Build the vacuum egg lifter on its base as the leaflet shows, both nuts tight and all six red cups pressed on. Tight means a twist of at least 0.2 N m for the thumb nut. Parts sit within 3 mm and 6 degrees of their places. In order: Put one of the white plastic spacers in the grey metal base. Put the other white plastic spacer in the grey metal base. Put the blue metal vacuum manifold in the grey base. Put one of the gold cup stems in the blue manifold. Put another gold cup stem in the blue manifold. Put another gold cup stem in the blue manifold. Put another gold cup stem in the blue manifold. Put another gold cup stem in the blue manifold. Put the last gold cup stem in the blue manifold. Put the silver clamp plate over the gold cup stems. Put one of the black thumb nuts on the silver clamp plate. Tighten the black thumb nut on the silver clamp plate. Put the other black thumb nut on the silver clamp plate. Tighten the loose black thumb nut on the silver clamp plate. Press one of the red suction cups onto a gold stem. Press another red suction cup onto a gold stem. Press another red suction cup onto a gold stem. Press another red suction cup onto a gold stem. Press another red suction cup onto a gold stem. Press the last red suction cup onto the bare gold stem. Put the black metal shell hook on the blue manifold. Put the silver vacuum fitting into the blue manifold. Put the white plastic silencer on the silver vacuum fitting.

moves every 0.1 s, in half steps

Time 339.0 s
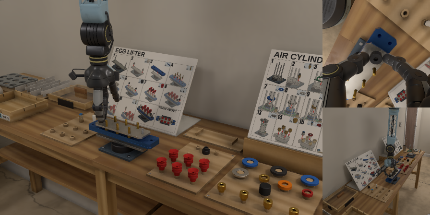C521 R449620546500600500507500600024t500475676i530624657m500522678r470621660e442437529

Rt500501500m500499500
Rt500504498i500498502m500493497r500502498
Rt500508497i500495504m500486495r500499501
Rt500512496i500493506m500482493r500495504
R500498500500504500500i500492506r500493505
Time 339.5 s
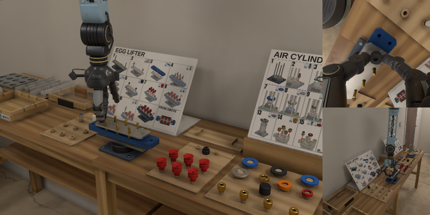C521 R449620546500600500507500600021t500477676i530619662m500520678r470617664e442437529

R499498499500514500500t500512496i500492506r500492506
R499498499500526500500i500492506r500492505
R500498500500536500500i500492505r500492505
R500498500500542500500i500492505r500493504
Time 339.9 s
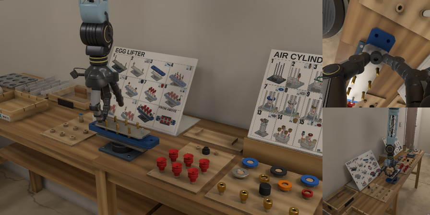C521 R449620546500600500528500596020t500477676i530609669m500521678r470607671e441437529

R500500500500546500500i500492505r500493504
R500500500500550500500i500492505r500493504
R500498500500550500500i500492504r500494503
R500498500500550500500i500493504
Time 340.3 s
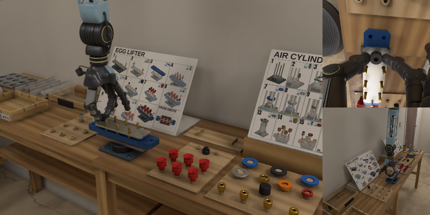C521 R449620546500600500561500580020t500477676i530599674m500521678r470599675e440437530

R500498500500550500500
R500498500500548500500i500496502r500497501
R500498500500548500500
R500498500500544500500
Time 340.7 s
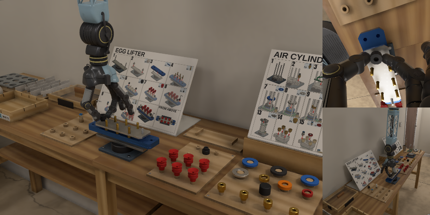C521 R449620546500600500585500553020t500477676i530594677m500521678r470595676e439437530

R500500500500536500500
R500500500500528500500
R500498500500522500500
R500500500500516500500
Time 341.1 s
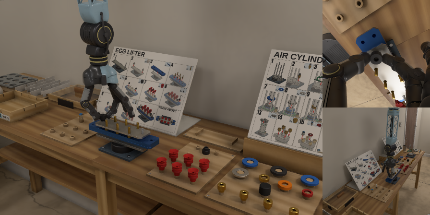C521 R449620546500600500594500534020t500477676i530594677m500521678r470595676e438437531

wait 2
Rt500508497m500487495r500499500
Rt500503499m500495499r500499500
Rt500499500m500501500r500501500
Rr500501500
Rt500499500
Rt500499500m500501500
Rt500497500m500503500
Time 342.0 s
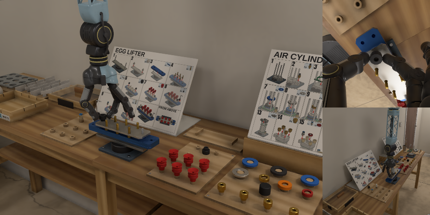C521 R449620546500600500594500533025t500474676i530594677m500523678r470595676e438437531

Rt500496500m500504500
Ri500504498r500503498
Ri500517491r500516491
R500498500500498500500i500517491r500520489
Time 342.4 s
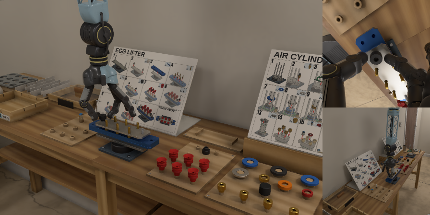C521 R449620546500600500594500533032t500471676i530605672m500526678r470605671e438437531

R500498500500488500500i500516490r500519488
R500498500500476500500i500514490r500513490
R500500500500458500500i500512490r500505495
R500500500501444501500i500508493r500505496
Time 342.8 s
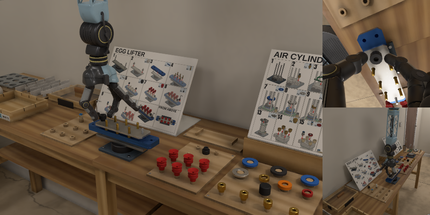C521 R449620546500600500584500554032t500471676i530621661m500527678r470617663e438437530

R500500500501436501500i500504496r500503497
R500500500500434500500r500505496
R500500500500432500500r500505495
R500500500500432500500
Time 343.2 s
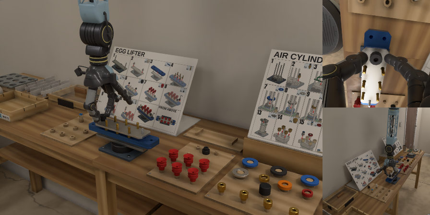C521 R448620546500600500547500588032t500471676i530621661m500527678r470623659e441437529

R501500499500436500500
R500500500500444500500i500505496
R499498501500456500500
R499498501500470500500
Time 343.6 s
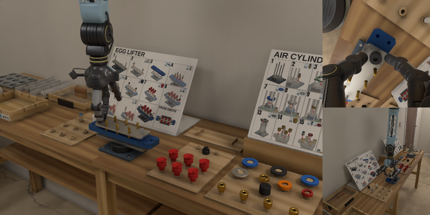C521 R448620546500600500510500599032t500471676i530624657m500527678r470624657e442437529

R500500500500484500500i500501499
hold
hold
hold
R500500497t500502499i500499500m500497499
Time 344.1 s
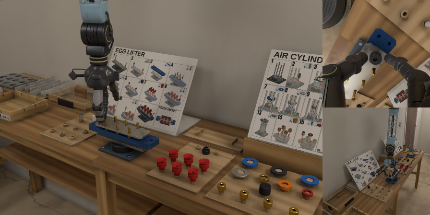C521 R448620546500600500506500600032t500471676i530625657m500526678r470624657e442437529

R502502496t500505499i500497503m500493498r500497503
Rt500501500i500501500m500498500r500500501
Rm500502501r500501500
hold
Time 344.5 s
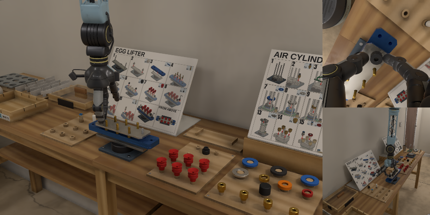C521 R449620546500600500506500600028t500473676i530624658m500524678r470625657e443437529

hold
Rt500503500m500496500
Rt500504500m500495500
Rt500504500m500495500
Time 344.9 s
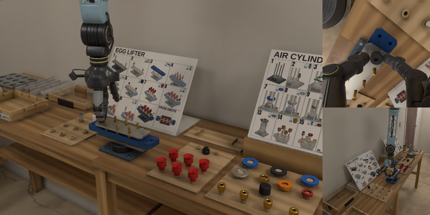C521 R449620546500600500506500600023t500475676i530624658m500522678r470623659e443437529

Rt500504500m500499500
Rt500504500
Rt500501500m500495499
Rt500505498i500498502m500488496r500499501
Rt500509496i500494505m500482493r500495504
R500500500500504500500t500510496i500491508m500482493r500491507
R500498500500514500500t500511496i500491507m500482493r500492506
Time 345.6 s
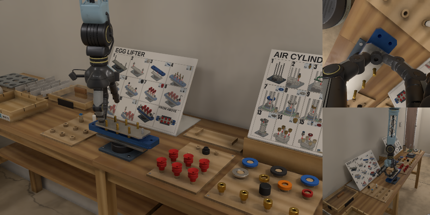C521 R449621546500600500507500600019t500478675i530618662m500520678r470618663e443437529

R500498500500526500500i500492506r500492506
R500500500500536500500i500494504r500492505
R499500499500542500500r500492505
R499498499500546500500r500492505
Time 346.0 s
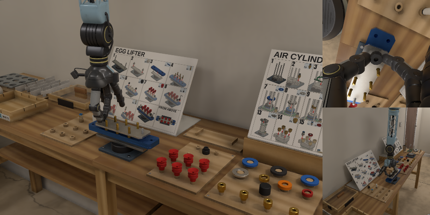C521 R449621546500600500531500595019t500478675i530606672m500520678r470607670e442437529

R499498499500550500500i500502498r500492505
R499500499500550500500
R499500499500550500500
R500498500500550500500
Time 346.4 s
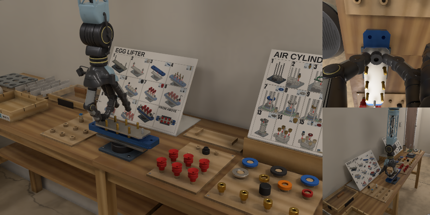C521 R448621546500600500564500577019t500478675i530602674m500520678r470600675e441437530

R500500500500548500500
R500500500500548500500
R501500499500544500500
R500500500500536500500
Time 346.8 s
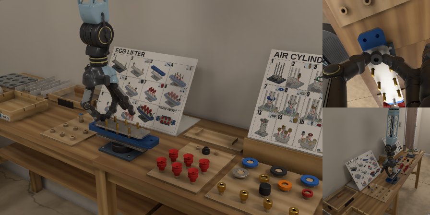C521 R449621546500600500587500550018t500478675i530602674m500520678r470600675e439437530

R500498500500528500500
R500498500500524500500
R500498500500516500500
hold
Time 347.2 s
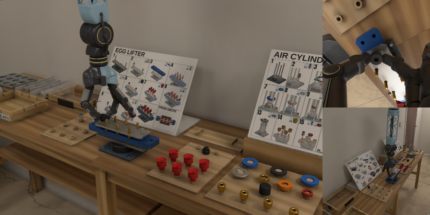C521 R449621546500600500594500534019t500478675i530602674m500520678r470600675e439437531

hold
Rt500508497i500505497m500487495
Rt500503499i500502499m500495499
Rt500499500i500501500m500501500
Ri500499500
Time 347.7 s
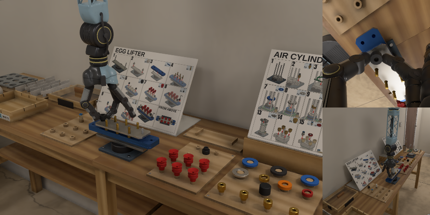C521 R449620546500600500594500533021t500477676i530603674m500521678r470600675e439437531

Rt500499500
Rm500501500
Rt500497500i500505498m500503500r500505497
Rt500495500m500505500
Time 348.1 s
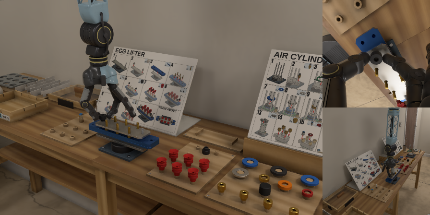C521 R449620546500600500594500534026t500475676i530604673m500524678r470602674e439437530

Rm500504500
Rt500498500i500510493r500511493
Rt500499500i500514490r500514490
R501500499500490500500i500513490r500514490
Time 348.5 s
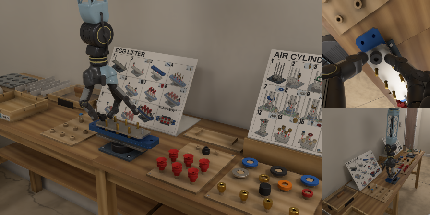C521 R449620546500600500594500534032t500472676i530616665m500527678r470614665e439437530

R501500499500476500500i500510492r500511491
R500500500500458500500i500507494r500507494
R500500500500444500500r500504496
R500500500500436500500r500503498
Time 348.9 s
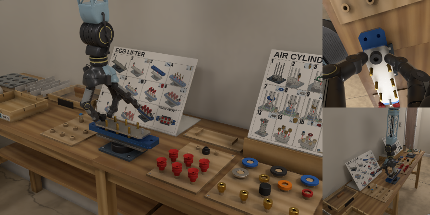C521 R449620546500600500577499564032t500471676i530624658m500527678r470623658e440437530

R500500500500432500500
R500500500500432500500
R501500499500434500500
R501500499500438500500
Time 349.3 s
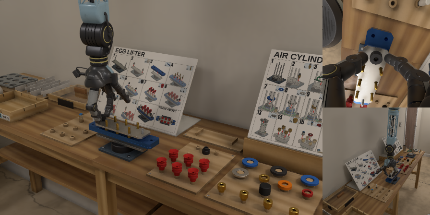C521 R449621546500600500536499593032t500471676i530624657m500527678r470625657e441437529

R499500499500444500500
R499500499500456500500
R500500500500468500500
R500500500500484500500
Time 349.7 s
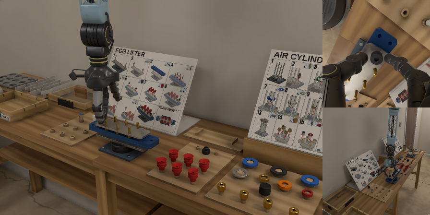C521 R449621546500600501507499600032t500471676i530624657m500527678r470625657e442437529

hold
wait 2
Rt500501500m500498500
Rt500505500m500495500
Rm500495500
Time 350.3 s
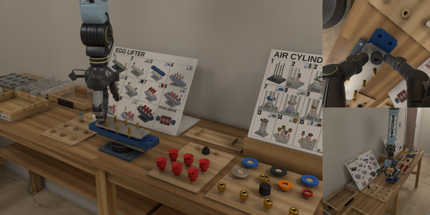C521 R449621546500600501507499600027t500474676i530624657m500524678r470625657e442437529

Rt500505500m500495500
Rt500505500m500499500
Rt500501500m500498499
Rt500504499i500498502m500491497r500498502
Rt500508497i500493506m500484494r500494505
Rt500511496m500481493r500492506
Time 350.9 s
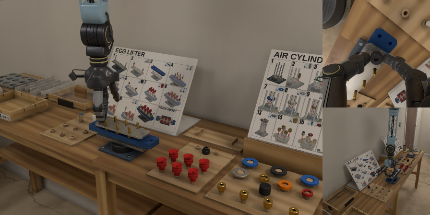C521 R449621546500600501507499600021t500477676i530622660m500521678r470622659e442437529

R500498500499508501500i500492506r500492506
R500498500500518500500t500511496i500492506m500482493r500492506
R500498500500530500500i500492506r500492505
R500498500500540500500i500492505r500492505
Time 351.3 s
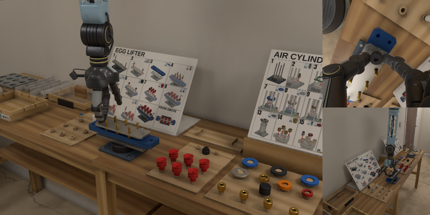C521 R449621546500600500516500599020t500477676i530613666m500521678r470613666e442437529

R500498500500546500500i500492505r500492505
R500498500500548500500i500493504r500492505
R500498500500550500500i500493504r500492505
R500498500500550500500r500492504
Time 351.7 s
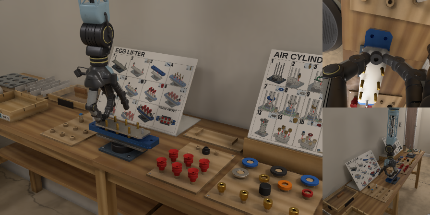C521 R449621546500600500553500585020t500477676i530603673m500521678r470602673e441437529

R500498500500550500500
R500498500500550500500i500497501m500483494r500496502
R500498500500548500500
R500498500500546500500i500497501r500498501
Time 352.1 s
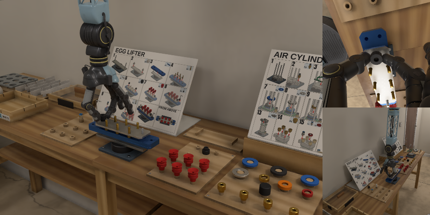C521 R449621546500600500580500560020t500477676i530598675m500521678r470596676e440437530

R500498500500540500500i500496501
R500498500500532500500
R500498500500526500500
R500498500500520500500
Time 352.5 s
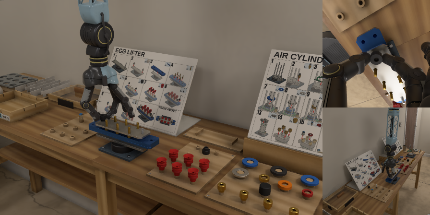C521 R449621546500600500593500538020t500477676i530594676m500521678r470595676e439437530

R500498500500510500500
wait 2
Rt500506498m500491497
Rt500501500m500499500
Rt500499500m500501500
hold
R500500500t500499500m500500499
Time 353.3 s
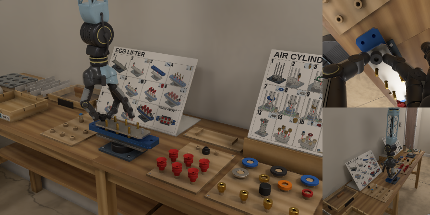C521 R449621546500600500594500534024t500475676i530594676m500523678r470595676e439437530

Ri500502499m500501500r500502499
Rt500496500i500504498m500504500r500504498
Rt500495499m500504500
Rt500497500i500507497r500507497
Ri500513493r500515491
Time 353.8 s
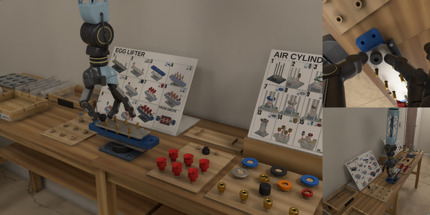C521 R449621546500600500594500533032t500471676i530600673m500526678r470602673e439437530

R500500500500494500500i500516491r500516490
R500498500500484500500i500515490r500516489
R500498500500468500500i500512491r500513490
R500498497500450500500i500510493r500509493
